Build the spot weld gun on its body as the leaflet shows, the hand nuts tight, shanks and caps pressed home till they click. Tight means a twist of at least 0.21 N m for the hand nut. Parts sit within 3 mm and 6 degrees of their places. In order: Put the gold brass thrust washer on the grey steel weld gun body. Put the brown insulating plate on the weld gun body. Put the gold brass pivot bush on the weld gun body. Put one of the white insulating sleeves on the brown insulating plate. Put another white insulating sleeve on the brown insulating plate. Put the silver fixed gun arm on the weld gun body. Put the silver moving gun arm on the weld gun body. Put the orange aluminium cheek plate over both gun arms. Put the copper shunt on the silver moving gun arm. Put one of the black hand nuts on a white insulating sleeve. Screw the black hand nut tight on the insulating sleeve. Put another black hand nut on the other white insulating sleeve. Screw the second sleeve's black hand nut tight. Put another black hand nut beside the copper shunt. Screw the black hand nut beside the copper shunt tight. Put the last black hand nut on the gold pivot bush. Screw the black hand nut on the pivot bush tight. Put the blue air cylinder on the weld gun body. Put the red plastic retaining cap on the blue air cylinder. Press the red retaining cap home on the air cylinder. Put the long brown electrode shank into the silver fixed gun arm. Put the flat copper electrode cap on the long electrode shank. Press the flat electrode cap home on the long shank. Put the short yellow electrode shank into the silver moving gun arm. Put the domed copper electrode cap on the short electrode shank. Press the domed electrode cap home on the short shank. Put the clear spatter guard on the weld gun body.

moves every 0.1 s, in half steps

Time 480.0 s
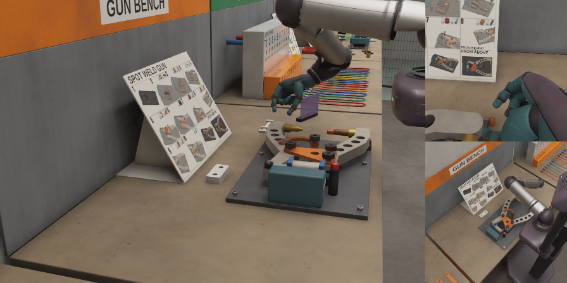C518 R555593617464581454416493554020t515523624i515572625m507543574r490540566l478539559e554513568

R488500521493452495500e537482560
R489500519493452495500e537482556
R489506519493450495500e539490556
R489514519495452496500e537500554
R491528516496460498500e535512550
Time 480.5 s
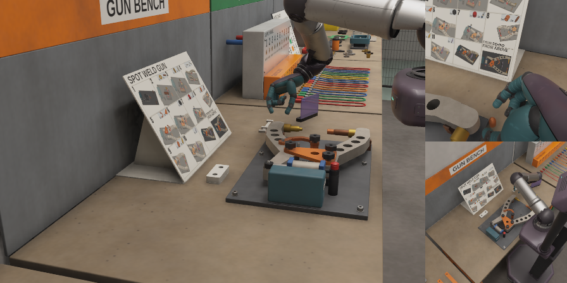C518 R553594621487579440402499519020t515523624i515572625m507543574r490540566l478539559e561510579

R493540510498472499500e525522537
R498534505
hold
R500506500500498500500
R501500498
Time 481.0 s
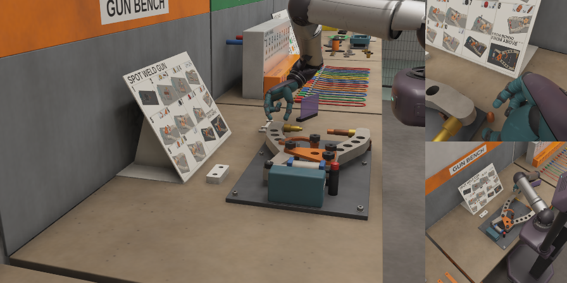C518 R553600622495579438400499507020t515523624i515572625m507543574r490540566l478539559e565513584

hold
hold
hold
hold
R500498496
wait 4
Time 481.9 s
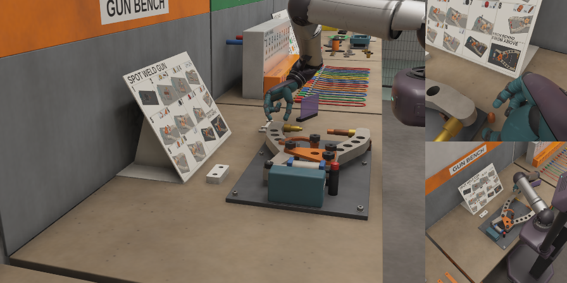C518 R552600622495579438400499507020t515523624i515572625m507543574r490540566l478539559e564513584

R490508493
R477518488
R466526483501498498500
R464528482
R475528487
